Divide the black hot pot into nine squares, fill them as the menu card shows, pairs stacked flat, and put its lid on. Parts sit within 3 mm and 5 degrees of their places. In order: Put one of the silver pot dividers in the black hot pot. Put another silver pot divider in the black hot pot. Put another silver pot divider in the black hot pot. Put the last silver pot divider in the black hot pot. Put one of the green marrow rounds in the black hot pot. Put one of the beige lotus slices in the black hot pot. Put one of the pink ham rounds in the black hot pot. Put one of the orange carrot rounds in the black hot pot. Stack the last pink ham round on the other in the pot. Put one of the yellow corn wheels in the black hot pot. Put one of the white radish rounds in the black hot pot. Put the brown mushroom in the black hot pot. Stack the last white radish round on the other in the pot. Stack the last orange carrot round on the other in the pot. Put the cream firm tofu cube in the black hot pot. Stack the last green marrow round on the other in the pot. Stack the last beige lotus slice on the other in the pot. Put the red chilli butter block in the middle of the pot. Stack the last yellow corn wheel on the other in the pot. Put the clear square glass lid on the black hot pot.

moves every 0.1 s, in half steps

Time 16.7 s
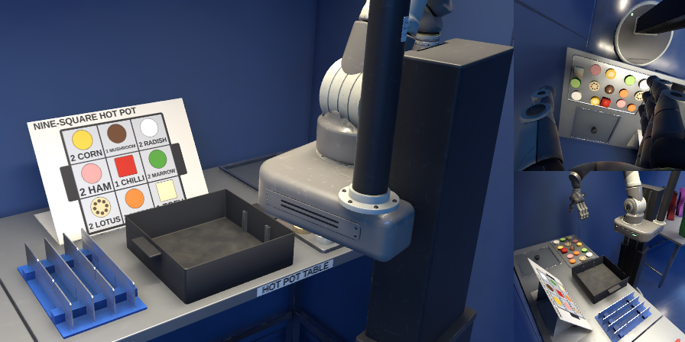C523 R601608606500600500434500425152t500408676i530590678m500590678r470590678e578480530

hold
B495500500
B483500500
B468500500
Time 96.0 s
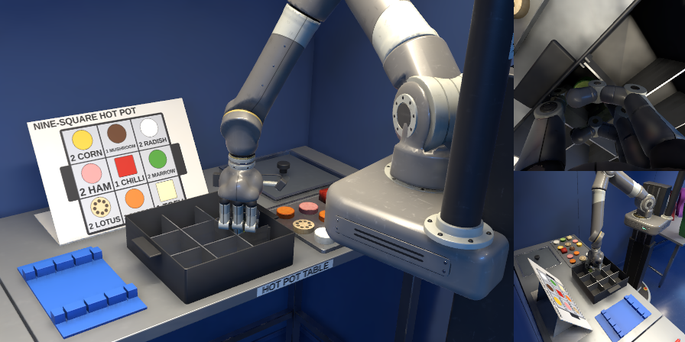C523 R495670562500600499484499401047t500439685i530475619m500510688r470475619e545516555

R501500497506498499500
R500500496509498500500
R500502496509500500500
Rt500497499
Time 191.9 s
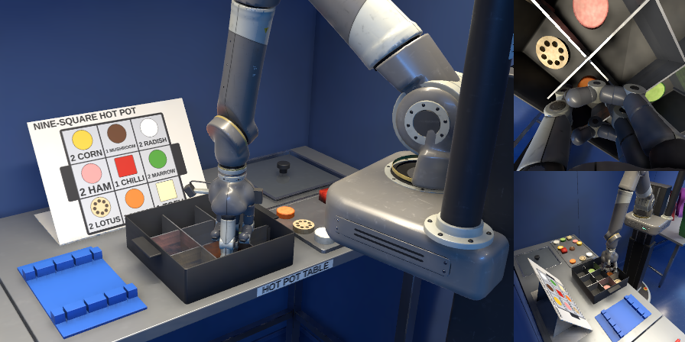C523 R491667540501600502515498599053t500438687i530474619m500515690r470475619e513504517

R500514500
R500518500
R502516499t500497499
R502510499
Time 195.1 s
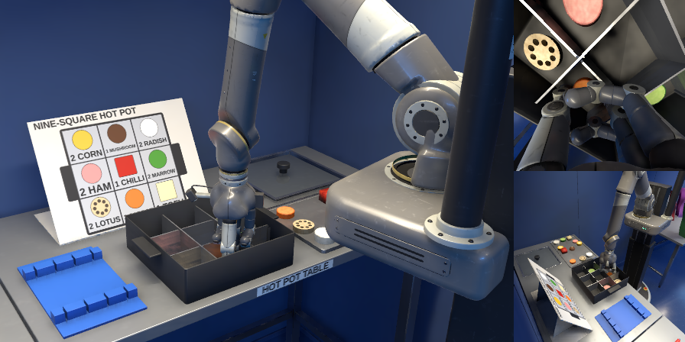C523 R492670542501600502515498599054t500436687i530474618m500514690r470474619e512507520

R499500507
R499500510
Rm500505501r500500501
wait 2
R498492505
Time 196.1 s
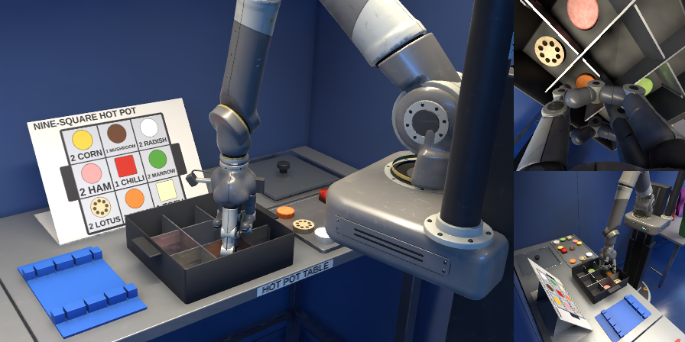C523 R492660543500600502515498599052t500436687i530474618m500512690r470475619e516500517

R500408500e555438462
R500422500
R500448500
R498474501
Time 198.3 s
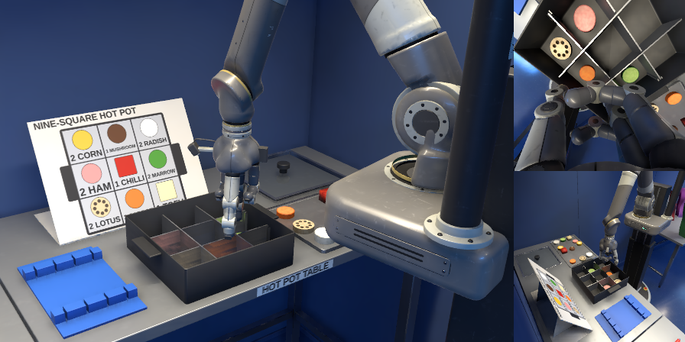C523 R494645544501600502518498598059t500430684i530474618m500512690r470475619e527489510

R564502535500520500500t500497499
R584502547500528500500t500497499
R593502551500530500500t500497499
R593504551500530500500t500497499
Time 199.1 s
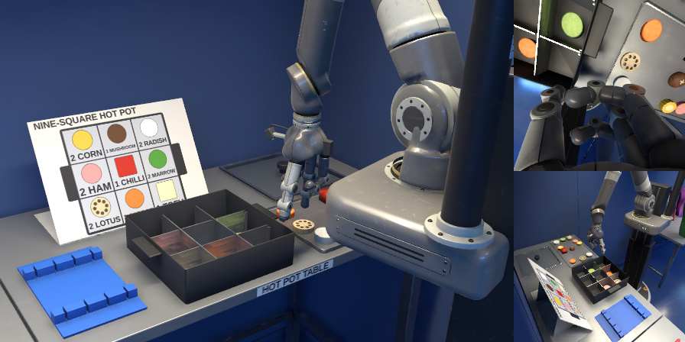C523 R533646566501600502559498581065t500424682i530474618m500512690r470475619e543487522

R591500552500530500500t500497499
R591504552500532500500t500497499
R593506551499530498500t500497499
R593504551501530497500t500497499
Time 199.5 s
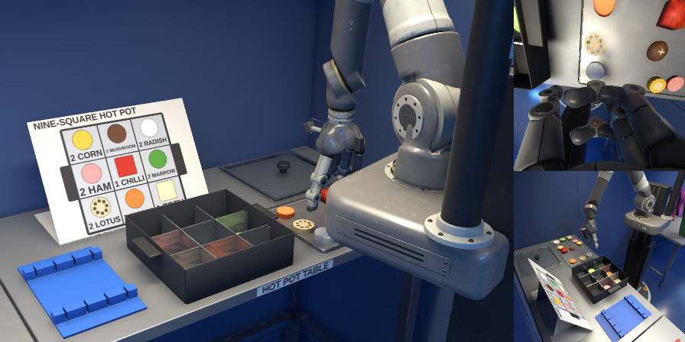C523 R554647577502600501576498565068t500421681i530474618m500512690r470475619e552489530

R593504551502530499500t500497499
R592504549500530500500t500497499
R594502548500532500500t500497499
R592500549502532499500t500497499
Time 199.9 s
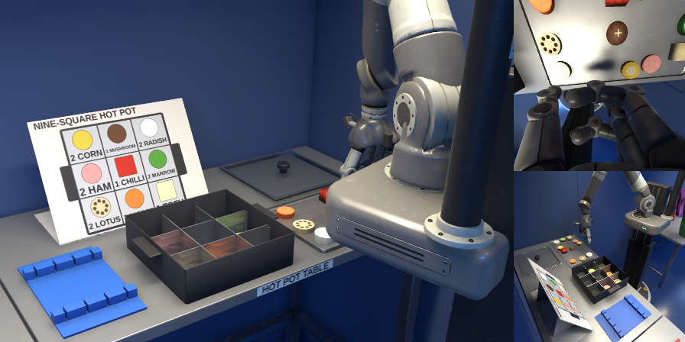C523 R574647588502600501589498545071t500418680i530474618m500512690r470475619e560492538

R592498549502530499500t500497499e539518529
R592498549502530499500t500497499e540522530
R593502551500530500500t500497499e536528535
R589508553499532498500e533534539
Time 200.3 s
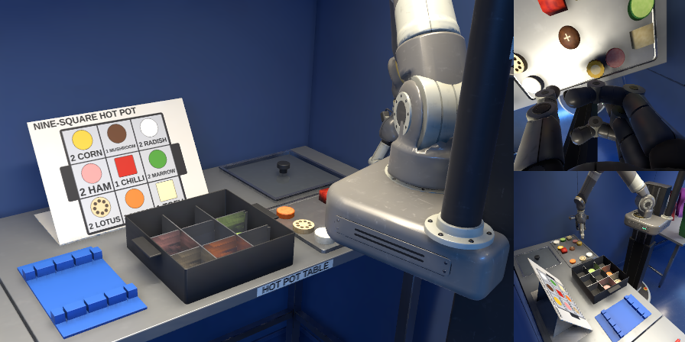C523 R595647599502600500597498523074t500415679i530474618m500512690r470475619e568497545

R577528546501534497500t500497499e527544544
R559548536502532499500e522552547
R534550520502526499500t500497499
R513542507502518499500
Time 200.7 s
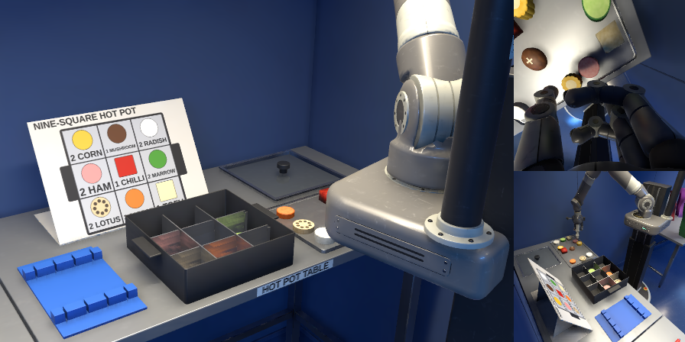C523 R606657606502600499600498501077t500412678i530474618m500512690r470475619e573508554

R500524500502510499500t500498499
Rt500498499
Rt500498499
Rt500498499
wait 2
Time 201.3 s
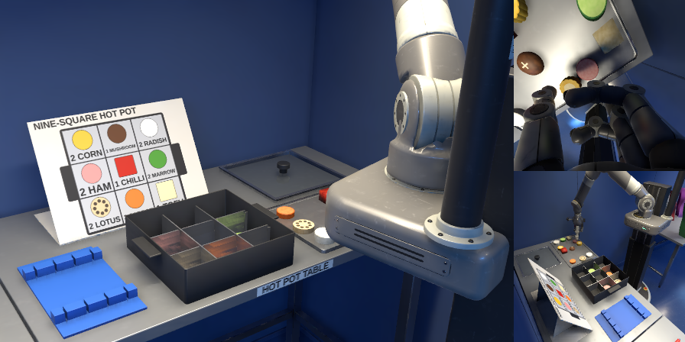C523 R606659606503600500600497498079t500410677i530474618m500512690r470475619e573510556

R500500500
Rt500502501
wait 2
Rt500503501
Rt500503501
Rt500503501
Rt500503501
Rt500503501
Rt500503501
Rt500503501
R501502502t500505502
R500510509
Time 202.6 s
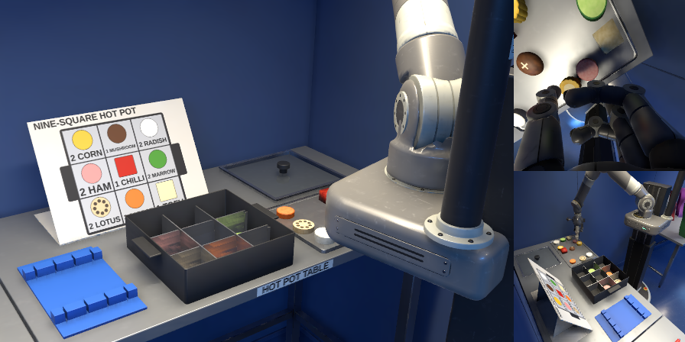C523 R606659606503600500600497498071t500418680i530474618m500512690r470475619e573510556

R500520521t500505502
R501532530t500505502
R502540531t500505501
R501534522t500505501
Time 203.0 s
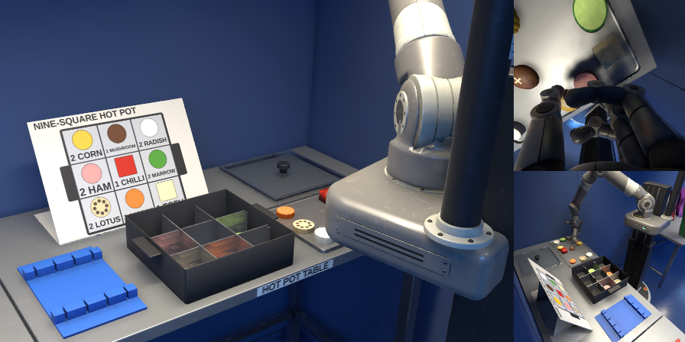C523 R606666612503600499600497498065t500424682i530474618m500512690r470475619e574517561

R500526512t500505501
R500522504t500504501
R501520502t500504501
Rt500504501
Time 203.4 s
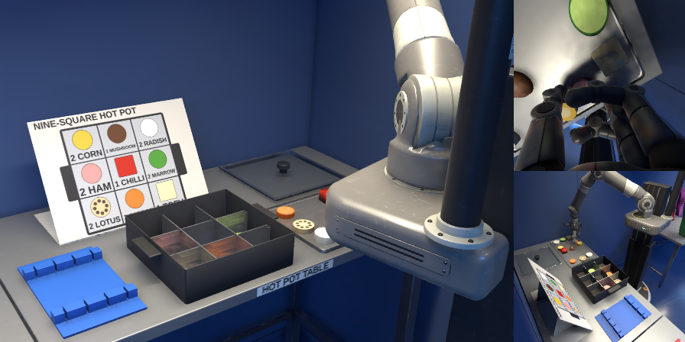C523 R606671613503600499600497498061t500428683i530474618m500512690r470475619e574522563

R500502500t500504501
R499500498t500504501
Rt500504501
hold
R500498500t500503501
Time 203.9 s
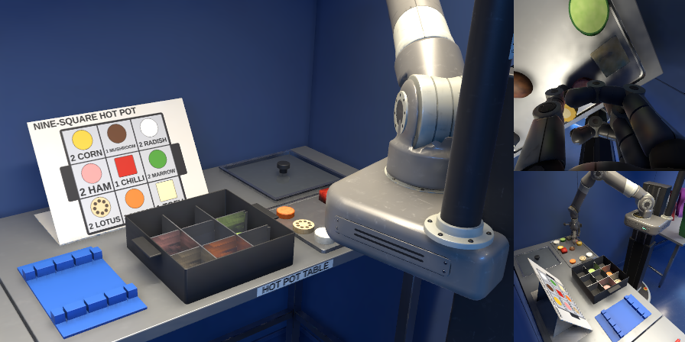C523 R606671613503600500600497498056t500433684i530474618m500512690r470475619e575522563

Rt500503501
R499498498t500503501
Rt500504501
hold
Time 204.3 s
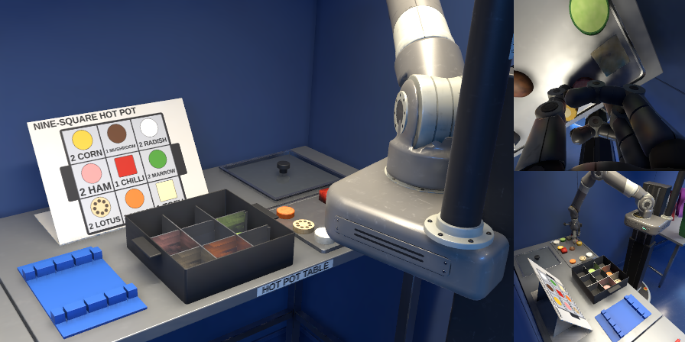C523 R606671613503600500600497498053t500436685i530474618m500512690r470475619e574522563

Rt500504501
Rt500504501
hold
Rt500504501
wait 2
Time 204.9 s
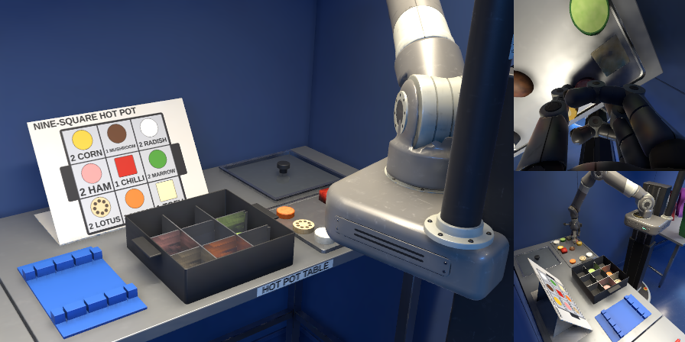C523 R606671613503600500600497498049t500441686i530474618m500513690r470475619e574522563

Rm500499500
Rm500498500
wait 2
R500482500
R500462500
R498438501
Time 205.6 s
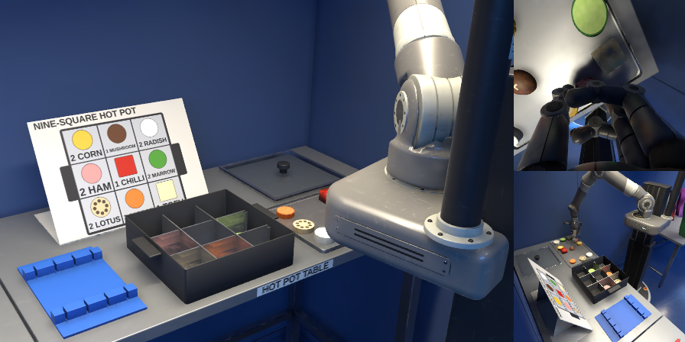C523 R606667613503600500600497498049t500441686i530474618m500513690r470475619e574519562

R495422498
R482412492498502501500
R461416480
R436442465498502501500
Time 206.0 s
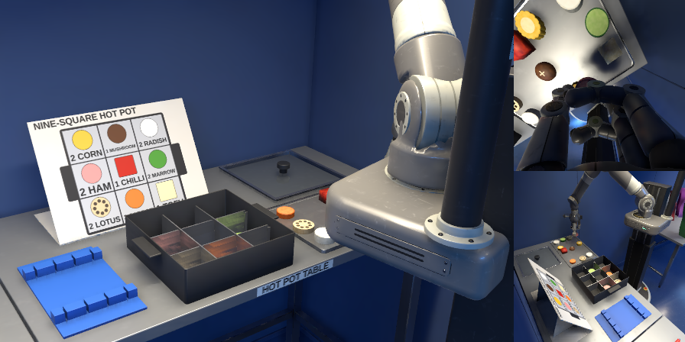C523 R603651612502600500600498497049t500441686i530474618m500513690r470475619e569506553

R417470455498502501500
R410490450500502500500
R407498449500502500500
R407500449498504501500
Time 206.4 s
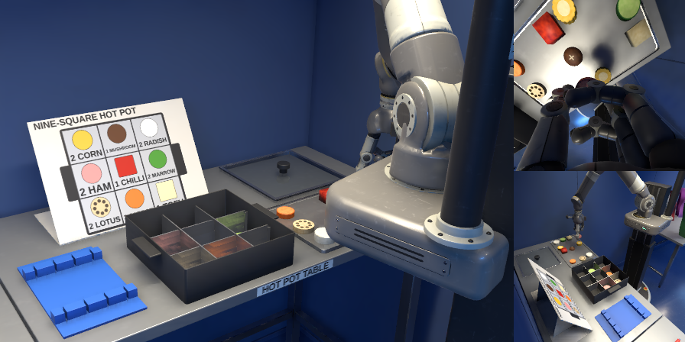C523 R583645601502600501600498496049t500441686i530474618m500513690r470475619e558498544

R408500451
R408502451
R408500451498502501500e464482465
R406498452e464484465
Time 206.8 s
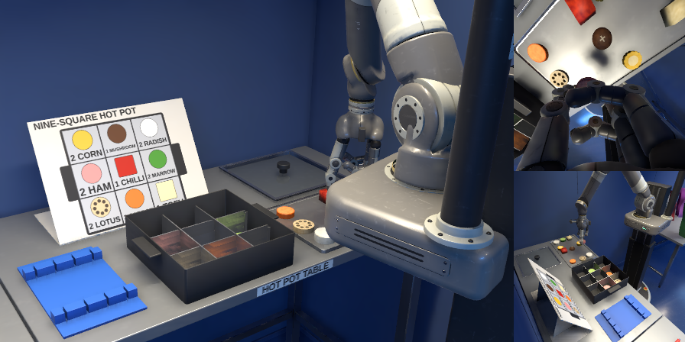C523 R562645590502600500600498493049t500441686i530474618m500513690r470475619e548494536

R405498453499502503500e458488462
R404500451e455492461
R405500450498502501500
R407500449
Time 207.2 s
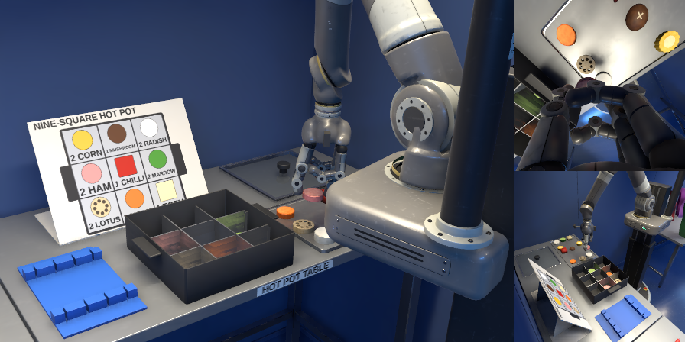C523 R541645580501600500600499492049t500441686i530474618m500513690r470475619e538492527

R409500448499502503500
R408500451
R408500451
R406500447500502500500
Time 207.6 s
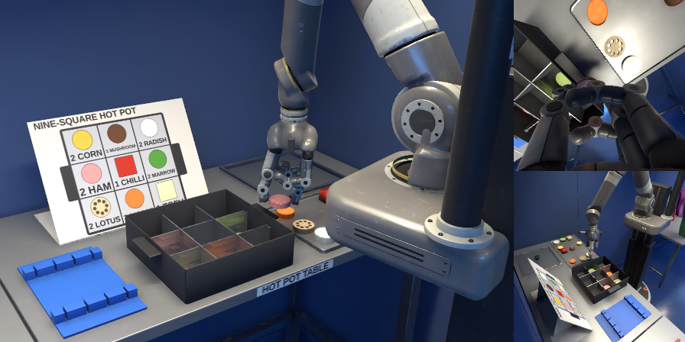C523 R521645569500600500600500491049t500441686i530474618m500513690r470475619e529491517

R403500447
R407498449499502503500
R411498452499502503500
R412500453
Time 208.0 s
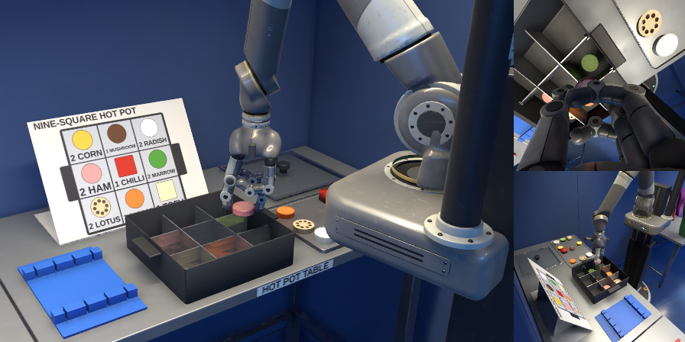C523 R500645557499600500599500489049t500441686i530474618m500513690r470475619e520493507

R406500452501502502500
R404500451
R405498450498502501500e469516460
R406500452498502501500e469518462
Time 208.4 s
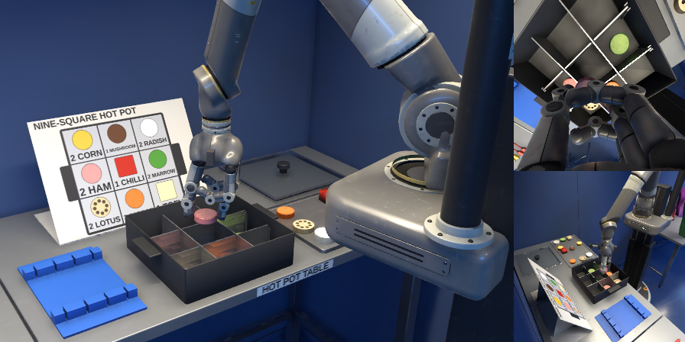C523 R479645546499600500599501488049t500441686i530474618m500513690r470475619e512496497

R411504456499502503500e469522465
R437514469e472522479
R467522482e478520494
R488518495e488510502
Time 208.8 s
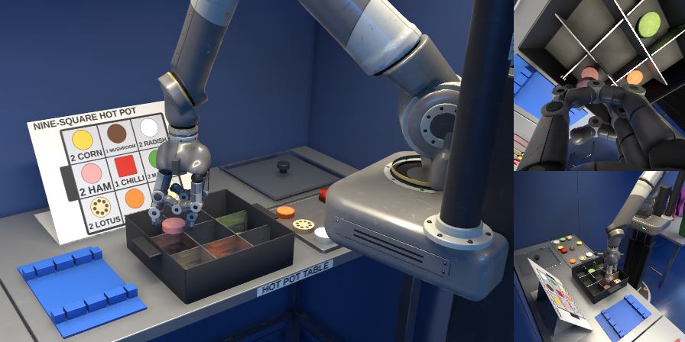C523 R465647540499600500599501487049t500441686i530474618m500513690r470475619e505501491

Re497502504
hold
hold
R502498499500502500500
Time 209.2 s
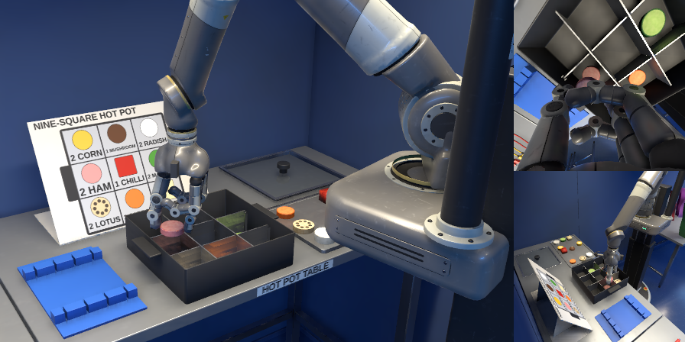C523 R464648539498600500599502487049t500441686i530474618m500513690r470475619e505502492

hold
R500500500
hold
hold
hold
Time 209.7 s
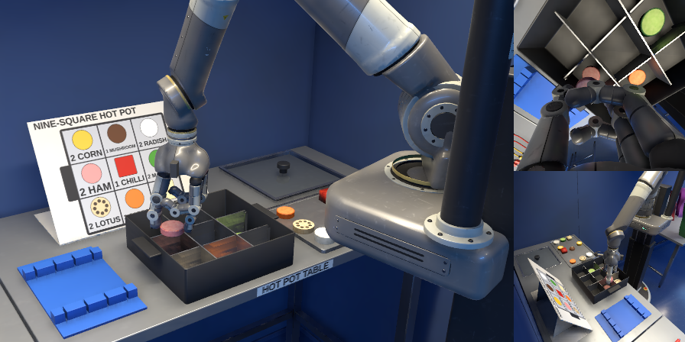C523 R464648539498600500599502486049t500441686i530474618m500513690r470475619e504502492

R501518502502500499500
R502538503
R501556502
R501562502
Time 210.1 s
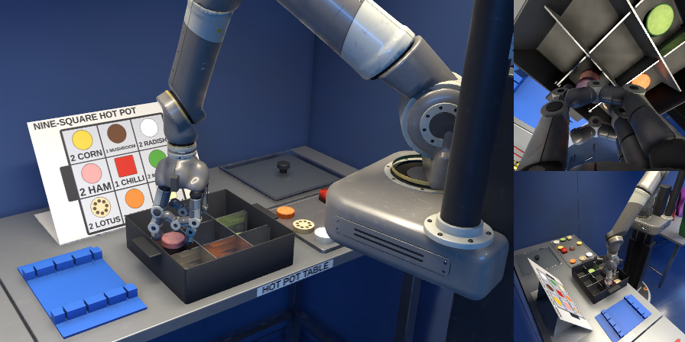C523 R465658540499600500599501486049t500441686i530474618m500513690r470475619e501506494

R501554502
R501540502
R500528500e493516520
R500520500
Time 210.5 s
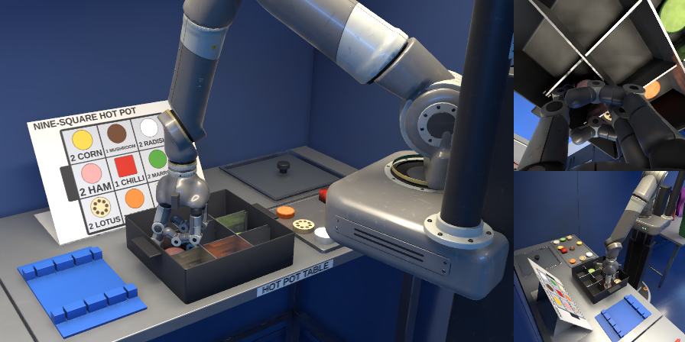C523 R465666540499600500599501486049t500441686i530474618m500513690r470475619e497513498

hold
hold
hold
hold
Rt500497499m500501500
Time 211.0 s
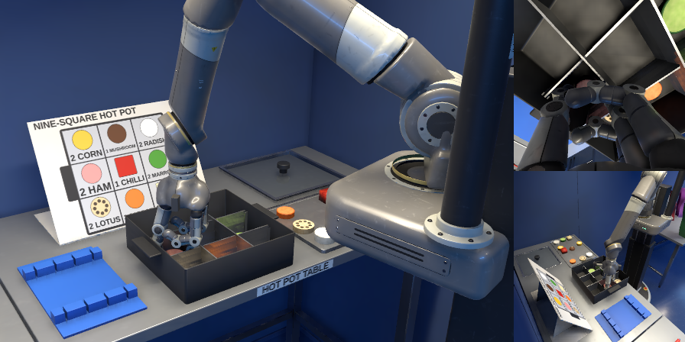C523 R465667540499600500599501486049t500441686i530474618m500513690r470475619e497513499

Rm500501500
Rt500497499m500500501
Rt500497499
Rt500497499
Rt500497499
Rt500497499
